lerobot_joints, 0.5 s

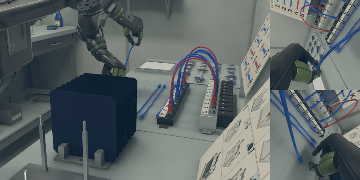R joints 109 -4 -114 104 78 -93 116, 406 12 76, -8 -28 -96, 96 -26 0, 8, tips 15 30 124, 15 63 125, 6 43 74, -10 40 66, -21 39 60. L joints 116 59 -108 125 55 -83 40, 482 294 196, 15 54 -83, -96 27 0, 0, tips 16 -37 125, 16 -58 126, 7 -45 63, -10 -43 56, -22 -42 51. Torso joints 371. Base. Camera 475 -964 391, 1 95 -31, 100 0 2
{"right_j1.pos": 108.8, "right_j2.pos": -3.7, "right_j3.pos": -114.3, "right_j4.pos": 104.2, "right_j5.pos": 77.6, "right_j6.pos": -92.9, "right_j7.pos": 115.9, "right_grip.pos": 8, "right_thumb_x.pos": 15.1, "right_thumb_y.pos": 30.4, "right_thumb_z.pos": 123.8, "right_index_x.pos": 15.2, "right_index_y.pos": 63.3, "right_index_z.pos": 125.1, "right_middle_x.pos": 6.4, "right_middle_y.pos": 43.2, "right_middle_z.pos": 73.7, "right_ring_x.pos": -9.7, "right_ring_y.pos": 40.0, "right_ring_z.pos": 65.8, "right_little_x.pos": -20.9, "right_little_y.pos": 38.9, "right_little_z.pos": 59.9, "left_j1.pos": 116.1, "left_j2.pos": 58.8, "left_j3.pos": -108.2, "left_j4.pos": 124.8, "left_j5.pos": 54.9, "left_j6.pos": -83.1, "left_j7.pos": 40.5, "left_grip.pos": 0, "left_thumb_x.pos": 15.6, "left_thumb_y.pos": -36.9, "left_thumb_z.pos": 124.7, "left_index_x.pos": 15.7, "left_index_y.pos": -57.9, "left_index_z.pos": 126.0, "left_middle_x.pos": 6.7, "left_middle_y.pos": -45.0, "left_middle_z.pos": 62.8, "left_ring_x.pos": -10.1, "left_ring_y.pos": -42.7, "left_ring_z.pos": 55.7, "left_little_x.pos": -21.8, "left_little_y.pos": -41.7, "left_little_z.pos": 50.8, "t1.pos": 371.1, "forward.pos": 0.0, "left.pos": 0.0, "turn_left.pos": 0.0}

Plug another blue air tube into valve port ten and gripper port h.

{"right_j1.pos": 108.8, "right_j2.pos": -3.7, "right_j3.pos": -114.3, "right_j4.pos": 104.1, "right_j5.pos": 77.6, "right_j6.pos": -92.9, "right_j7.pos": 115.9, "right_grip.pos": 9, "right_thumb_x.pos": 15.1, "right_thumb_y.pos": 30.3, "right_thumb_z.pos": 123.9, "right_index_x.pos": 15.7, "right_index_y.pos": 62.7, "right_index_z.pos": 125.1, "right_middle_x.pos": 6.3, "right_middle_y.pos": 43.4, "right_middle_z.pos": 73.3, "right_ring_x.pos": -9.8, "right_ring_y.pos": 39.9, "right_ring_z.pos": 65.8, "right_little_x.pos": -20.7, "right_little_y.pos": 39.0, "right_little_z.pos": 60.0, "left_j1.pos": 116.2, "left_j2.pos": 58.8, "left_j3.pos": -108.1, "left_j4.pos": 124.8, "left_j5.pos": 54.9, "left_j6.pos": -83.1, "left_j7.pos": 40.5, "left_grip.pos": 0, "left_thumb_x.pos": 16.8, "left_thumb_y.pos": -48.9, "left_thumb_z.pos": 120.4, "left_index_x.pos": 17.8, "left_index_y.pos": -45.7, "left_index_z.pos": 121.8, "left_middle_x.pos": 6.7, "left_middle_y.pos": -45.0, "left_middle_z.pos": 62.7, "left_ring_x.pos": -10.2, "left_ring_y.pos": -42.8, "left_ring_z.pos": 55.5, "left_little_x.pos": -21.1, "left_little_y.pos": -40.8, "left_little_z.pos": 51.5, "t1.pos": 371.1, "forward.pos": 0.0, "left.pos": 0.0, "turn_left.pos": 0.0}
